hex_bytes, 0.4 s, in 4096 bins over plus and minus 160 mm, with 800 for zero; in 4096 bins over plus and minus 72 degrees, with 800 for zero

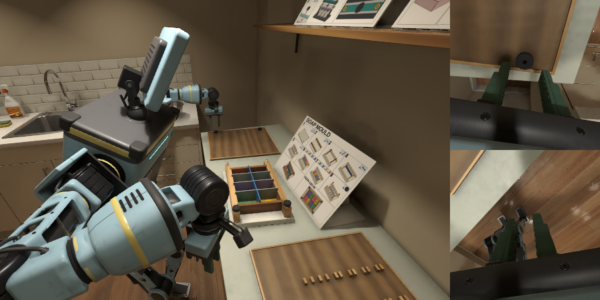R -50 474 328, 0 100 0, -38 0 -92, 22. L -93 606 1413, 1 100 0, -100 1 0, 40. Base. Camera 674, -2 49 87, 100 4 0

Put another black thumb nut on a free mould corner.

800800800800800800CD37FF7FC82C7F4800801A3F800800800
